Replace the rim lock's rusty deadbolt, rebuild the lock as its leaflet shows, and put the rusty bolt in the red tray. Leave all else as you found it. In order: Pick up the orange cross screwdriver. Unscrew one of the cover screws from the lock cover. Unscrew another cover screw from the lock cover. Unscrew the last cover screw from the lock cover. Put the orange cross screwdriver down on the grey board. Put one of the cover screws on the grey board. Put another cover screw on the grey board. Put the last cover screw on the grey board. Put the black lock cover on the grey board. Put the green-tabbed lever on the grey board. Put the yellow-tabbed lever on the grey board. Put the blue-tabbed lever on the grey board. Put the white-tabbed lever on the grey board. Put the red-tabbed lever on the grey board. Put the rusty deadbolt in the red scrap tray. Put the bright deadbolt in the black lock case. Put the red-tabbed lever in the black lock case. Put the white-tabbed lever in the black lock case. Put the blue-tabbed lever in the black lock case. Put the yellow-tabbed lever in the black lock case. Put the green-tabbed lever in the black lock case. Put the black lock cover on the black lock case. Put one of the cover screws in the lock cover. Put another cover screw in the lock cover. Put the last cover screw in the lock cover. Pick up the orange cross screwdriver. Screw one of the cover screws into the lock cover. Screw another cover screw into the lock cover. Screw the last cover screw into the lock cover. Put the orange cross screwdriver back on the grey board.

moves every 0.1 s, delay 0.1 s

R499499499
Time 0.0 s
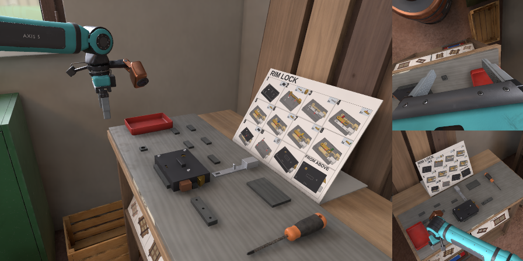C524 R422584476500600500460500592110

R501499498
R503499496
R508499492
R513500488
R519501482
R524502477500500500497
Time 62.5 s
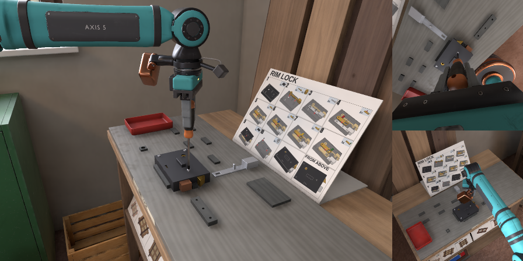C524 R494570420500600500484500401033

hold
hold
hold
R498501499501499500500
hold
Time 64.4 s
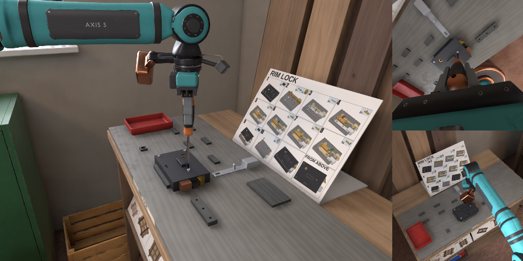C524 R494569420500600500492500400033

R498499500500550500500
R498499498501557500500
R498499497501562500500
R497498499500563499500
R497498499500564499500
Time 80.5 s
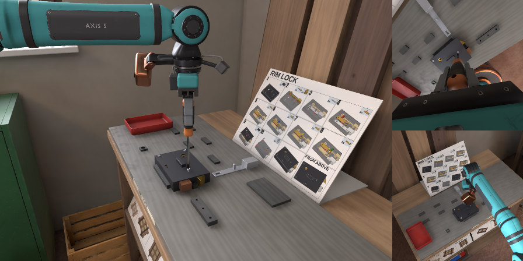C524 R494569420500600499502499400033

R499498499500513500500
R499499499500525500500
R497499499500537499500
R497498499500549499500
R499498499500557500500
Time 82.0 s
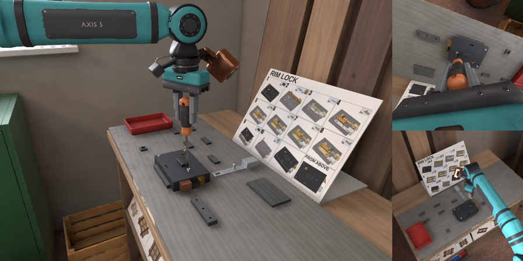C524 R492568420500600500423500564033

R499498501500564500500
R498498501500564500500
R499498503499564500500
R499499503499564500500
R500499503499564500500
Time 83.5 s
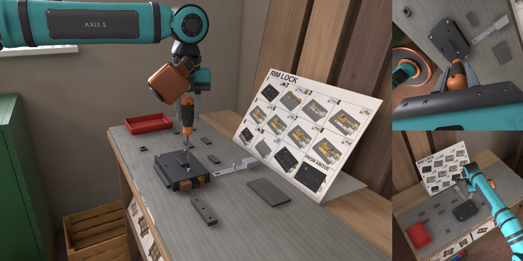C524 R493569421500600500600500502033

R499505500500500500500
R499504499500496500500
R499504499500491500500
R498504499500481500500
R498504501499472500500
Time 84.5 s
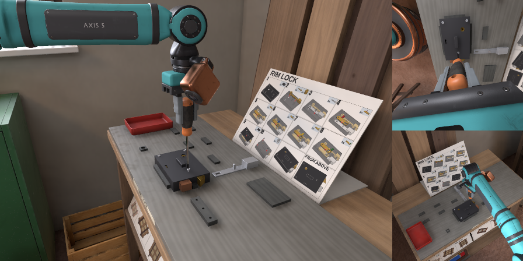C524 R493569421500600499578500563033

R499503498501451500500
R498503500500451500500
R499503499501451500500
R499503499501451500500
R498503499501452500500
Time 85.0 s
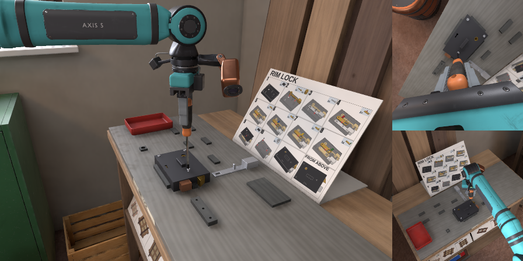C524 R493569420500600499515501599033

R498503500501452500500
R499503500501451501500
R499503499502451501500
R500503499502451502500
R498503499502452501500
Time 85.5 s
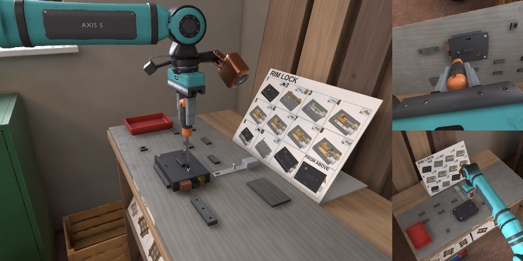C524 R493569420501600499445502583033

R498503501501451501500
R499503501501451502500
R500503500501451502500
R500502499501452502500
R499502499501452501500
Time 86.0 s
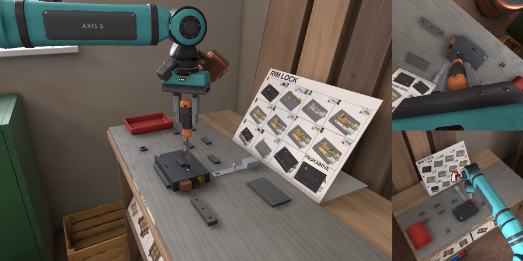C524 R493570420501600499403501524033

R500502499501452501500
R501502500500451502500
R501501500500451502500
R500501501500451501500
R500501501500452501500
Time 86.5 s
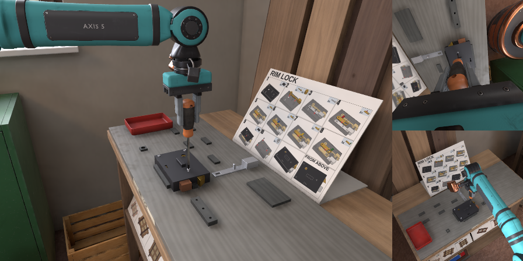C524 R494570419500600500412500452033

R499501501500452501500
R499501501500452501500
R499502502500452501500
R499502502500456501500
R499502503499461501500
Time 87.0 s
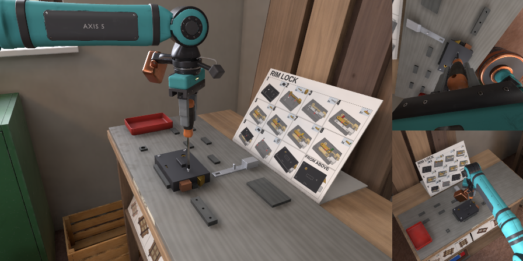C524 R494570420501600500466501406033

R498502501500471501500
R498502501500480501500
hold
hold
hold
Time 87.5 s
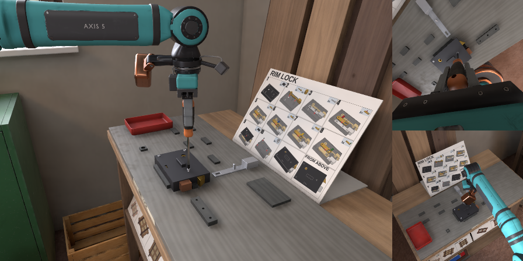C524 R494570420501600500500500400033

R498501500500499501500
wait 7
R498499500
R499496500
R499494500
R499492500
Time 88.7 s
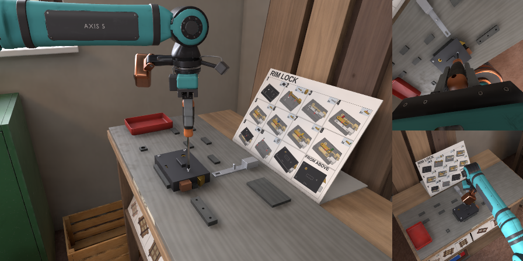C524 R494570420501600500501500400033

R499493500
hold
hold
hold
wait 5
R499499500500506500500
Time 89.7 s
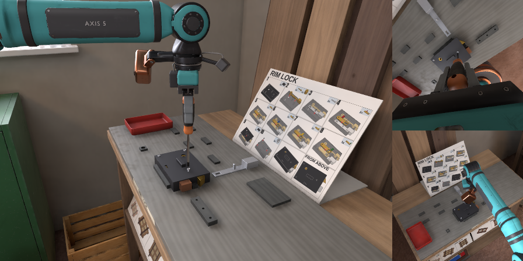C524 R494568420500600500501500400033

R499499499500513500500
R499499499500525500500
R499499499500537500500
R499499499500549500500
R499498499500557500500
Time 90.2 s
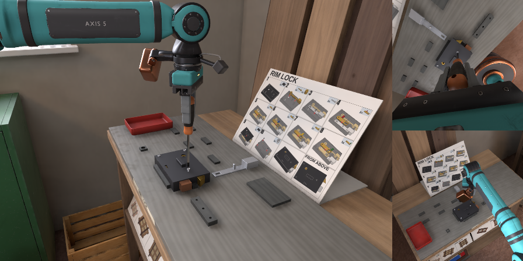C524 R494568420500600500468500405033

R498498497501562500500
R496498498501563499500
R496498500500564499500
R497498500500564500500
R497499501500564500500
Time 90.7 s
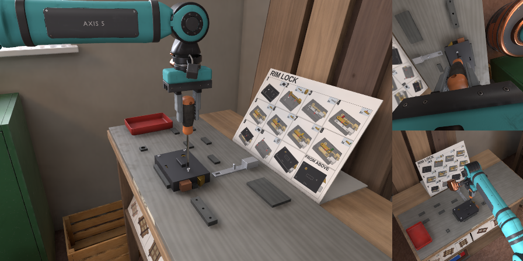C524 R493568419500600500404500471033

R497499500500564500500
R496498500500563499500
R497498500500563499500
R497499501500564499500
R498499502500564500500
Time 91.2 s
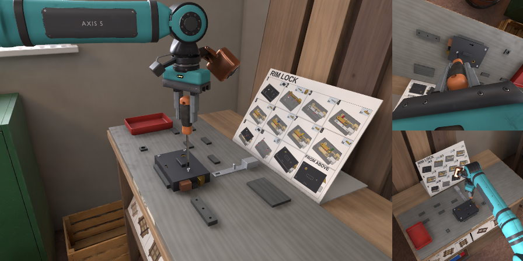C524 R493568420500600501423499564033

R498499502500564500500
R498498503499564500500
R498498502499564500500
R499498502499564500500
R500498501500564500500
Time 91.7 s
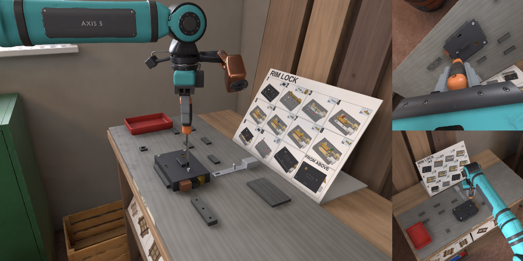C524 R492568421500600500511500599033

R500498501500564500500
R499499501500563500500
R501499501500562501500
R501499501500558501500
R502498500500551501500
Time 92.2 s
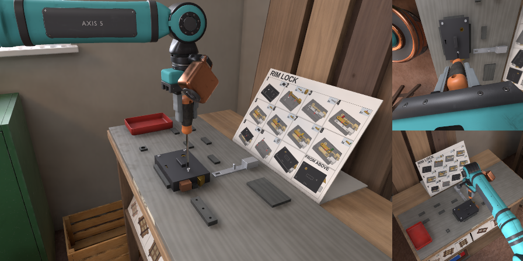C524 R493568421501600500588499547033

R499499500500538500500
R499499500500525500500
R499502500500513500500
R500505500
R500507499
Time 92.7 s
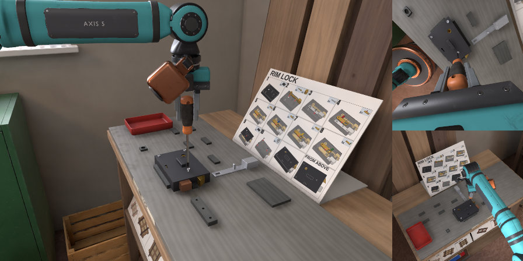C524 R493568421500600500600500502033

R499506499
R499503500500496500500
R499502500500491501500
R499502500500481501500
R498502500500472501500
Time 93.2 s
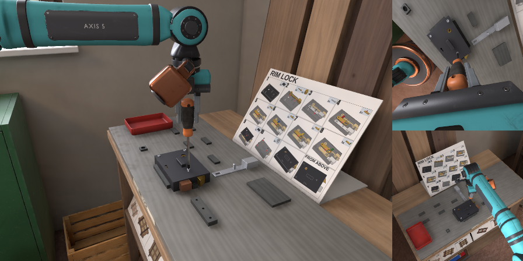C524 R494570421501600500600499508033

R497502500500463500500
R497502500500457500500
R497502500500453500500
R498502500500451501500
R496501499500451500500
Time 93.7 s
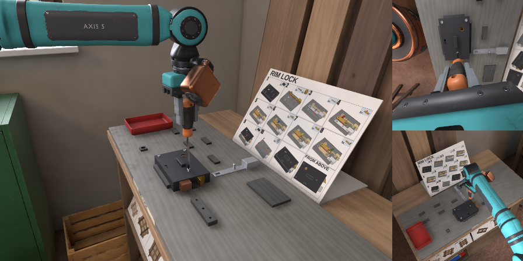C524 R493570421501600500578500563033

R496501499500451500500
R497501499500452500500
R498501499500452501500
R498501499500452501500
R499500497501451501500
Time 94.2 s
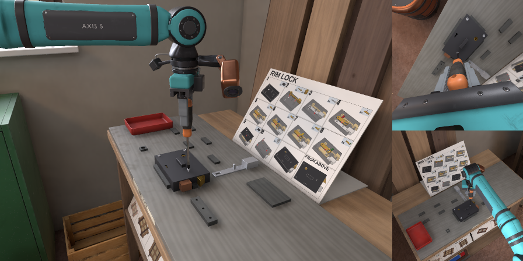C524 R493570421501600499515500599033

R499500497501451501500
R499500497501451501500
R498500499500452500500
R498500499500452500500
R499500499500452501500
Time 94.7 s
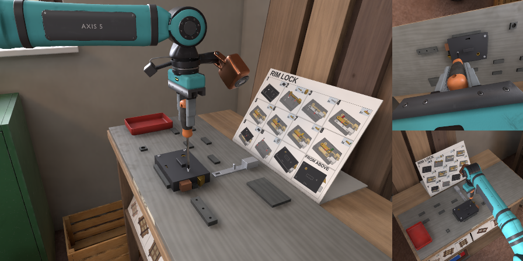C524 R493570420501600500444500583033

R499500499500451501500
R500501499500451501500
R500501500500451501500
R500500500500452501500
R500500500500452501500
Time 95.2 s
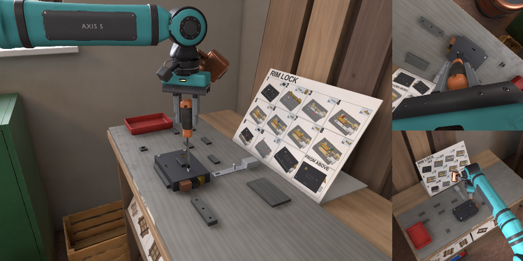C524 R493570419501600500403501524033

R500500500500452501500
R500500501500451501500
R500500501500451501500
R500500501500451501500
R500500499501452501500
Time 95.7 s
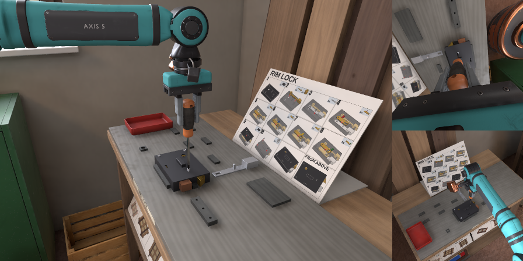C524 R494570420501600500412500452033

R500500501500452501500
R501500501500452501500
R500500501500452500500
R499500501500456500500
R498500501500461500500
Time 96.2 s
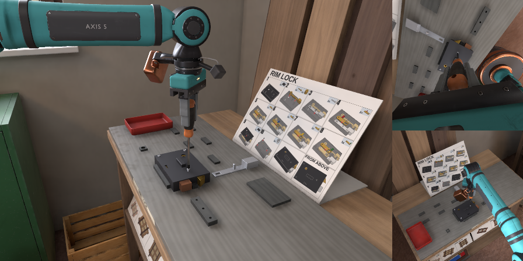C524 R494570420500600500466500406033

R498500502499471500500
R499500501500480501500
R499500501500489501500
hold
hold
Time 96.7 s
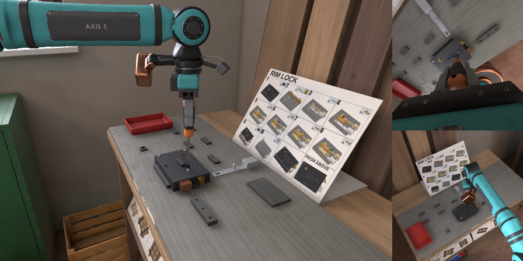C524 R494570420500600500501500400033

hold
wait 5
R498497500
R498494500
R498493500
R498493500500501500500
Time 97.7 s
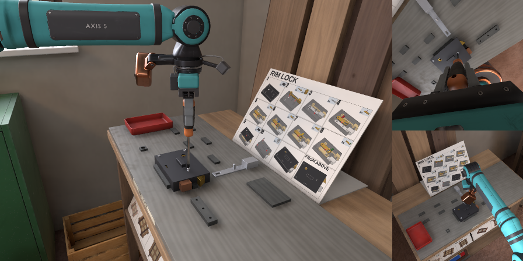C524 R494569420500600500502500400033

R499496500500506500500
R499497499500512500500
R499498499500525500500
R499498499500537500500
R499498499500550500500
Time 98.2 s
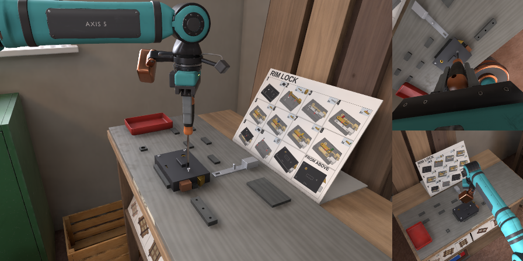C524 R494568420500600500482500402033

R499499499500557500500
R497499499500562499500
R496499500500563499500
R496498500500564499500
R498498500500564500500
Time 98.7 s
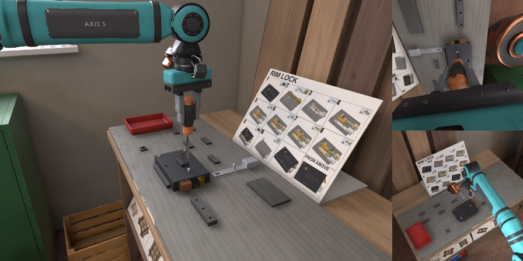C524 R494568420500600500412499453033

R498499500500564500500
R496499500500564499500
R496499500500563499500
R497499500500563499500
R499499500500564500500
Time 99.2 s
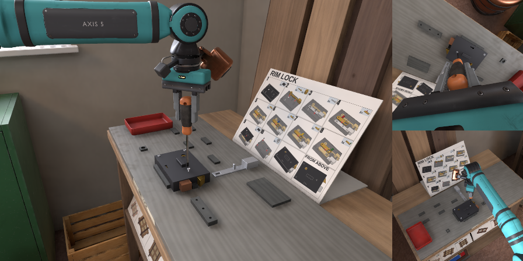C524 R493568420500600500412499547033

R499499500500564500500
R498498501500564500500
R498498502499564500500
R498498503499564500500
R499498503499564500500
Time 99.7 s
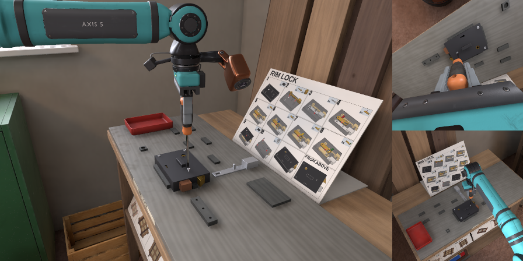C524 R493568420500600501491499600033

R499498501500563500500
R499498500500564500500
R499498500500564500500
R500499502499563500500
R502499502499558501500
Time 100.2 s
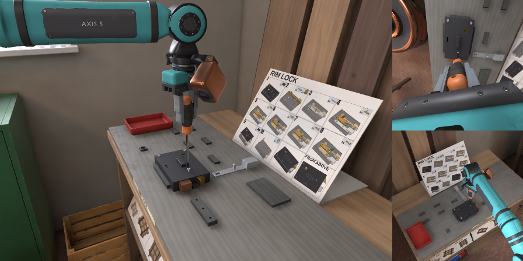C524 R493568421501600501578499562033

R502499501500551501500
R500499500500538500500
R499499500500525500500
R499501500500513500500
R500503500
